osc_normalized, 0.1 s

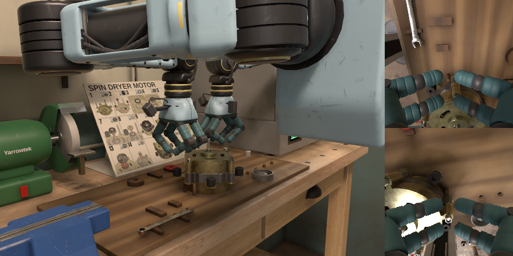R 422 -147 107, 0 0 -100, -17 -99 0, 12, tips 19 -14 109, 19 14 109, -19 14 109, -19 -14 109. L 392 46 118, 0 0 -100, 100 -6 0, 12, tips 18 14 109, 19 -14 109, -19 -14 109, -19 14 109. Base. Camera -135 573 318, 67 -72 -18, -74 -68 0

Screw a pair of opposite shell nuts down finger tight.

[0.000, 0.000, 0.000, 0.000, 0.000, 0.000, 0.78, 0.000, 0.000, 0.000, 0.000, 0.000, 0.000, 0.000, 0.000, 0.000, 0.000, 0.000, 0.000, 0.004, -0.038, -0.010, 0.001, 0.003, 0.175, 0.79, 0.000, 0.000, 0.000, 0.000, 0.000, 0.000, 0.000, 0.000, 0.000, 0.000, 0.000, 0.000, 0.000, 0.000, 0.000]
